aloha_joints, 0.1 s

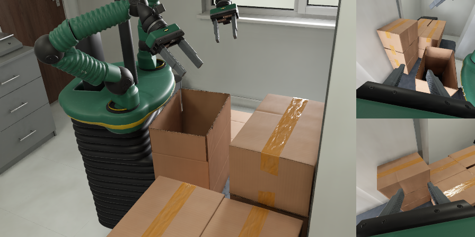R joints 126 55 145 123 109 -73 53, 391 -397 666, 70 -38 -61, -47 -88 1, 66. L joints 15 1 -1 112 58 81 53, 431 75 596, 17 -82 -54, -97 -5 -23, 60. Torso joints 755. Camera 649 -1433 1123, -24 83 -51, 97 24 -7
[0.266, 0.013, -0.012, 1.955, 1.015, 1.418, 0.920, 0.55, 2.193, 0.966, 2.536, 2.143, 1.905, -1.267, 0.931, 0.60, 0.755]

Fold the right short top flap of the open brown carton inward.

[0.235, 0.021, 0.016, 1.969, 0.999, 1.360, 0.939, 0.55, 2.117, 1.113, 2.505, 2.184, 1.888, -1.310, 0.801, 0.55, 0.755]
